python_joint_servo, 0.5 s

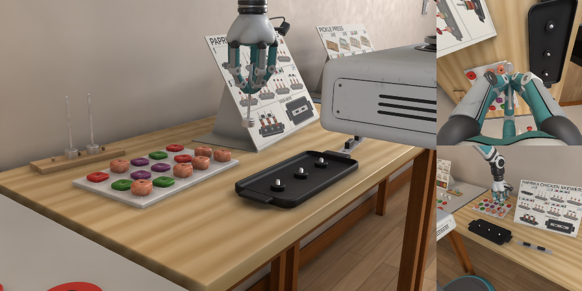R joints 16 21 118 0 41 -132, 501 -126 170, 0 0 -100, -44 90 0, 1, tips 0 -7 144, 7 -1 144, 5 8 144, -6 8 144, -8 -2 144. Torso joints 780. Base. Camera -70 669 334, 61 -74 -29, -77 -64 0
arm.servo_j([0.281, 0.366, 2.063, 0.001, 0.709, -2.307])
arm.gripper.move(0.001)
arm.move_thumb(0.000, -0.007, 0.144)
arm.move_index(0.007, -0.001, 0.144)
arm.move_middle(0.005, 0.008, 0.144)
arm.move_ring(-0.006, 0.008, 0.144)
arm.move_little(-0.008, -0.002, 0.144)
torso.move(0.780)
base.move(0.000, 0.000, 0.000)

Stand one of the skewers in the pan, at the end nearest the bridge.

arm.servo_j([0.499, 0.212, 2.299, -0.008, 0.632, -2.741])
arm.gripper.move(0.000)
arm.move_thumb(0.000, 0.002, 0.138)
arm.move_index(-0.007, 0.003, 0.134)
arm.move_middle(-0.005, -0.006, 0.133)
arm.move_ring(0.004, -0.004, 0.134)
arm.move_little(0.005, 0.005, 0.134)
